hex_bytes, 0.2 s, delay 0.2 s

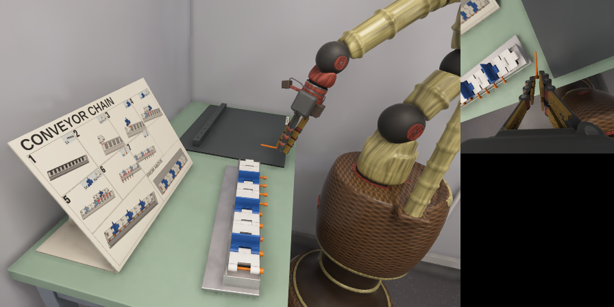R 186 386 721, -31 95 0, 55 17 81, 8. Camera 485, 3 51 86, 100 -6 0

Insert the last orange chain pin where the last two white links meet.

76D72A8647FB86562BFF7
